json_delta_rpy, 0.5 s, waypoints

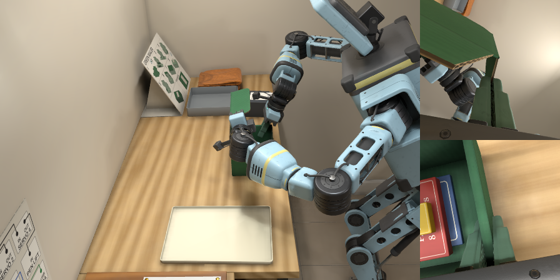R 497 -56 46, 43 8 -90, 17 -99 0, 9. L 531 175 241, 18 -98 0, 25 4 97, 2. Base. Camera 266 1580 970, 23 -84 -50, -97 -22 -7

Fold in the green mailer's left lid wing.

{"right": {"position": {"x": -0.4, "y": -0.4, "z": -5.0}, "rotation": {"roll": -0.2, "pitch": 0.0, "yaw": 0.3}, "grip": 0.00}, "left": {"position": {"x": 0.0, "y": 0.0, "z": -0.1}, "rotation": {"roll": -0.3, "pitch": -0.4, "yaw": 0.0}, "grip": 0.12}, "base": {"forward": 0.2, "left": -0.1, "turn_left": 0.0}}
